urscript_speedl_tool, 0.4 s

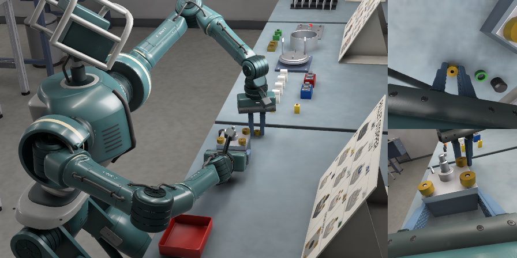R 46 917 1609, 22 29 93, 97 0 -23, 84. L 130 923 1746, 0 100 0, -100 0 -3, 20. Base. Camera 943, -3 46 89, 100 7 0

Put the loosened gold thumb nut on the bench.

speedl(in_tool([0.000, 0.000, 0.000, 0.00, 0.00, 0.00]), a=5) # right
rq_move(84) # right
speedl(in_tool([0.000, 0.000, 0.001, 0.00, 0.00, 0.00]), a=5) # left
rq_move(182) # left
set_base([0.000, 0.000, 0.000])
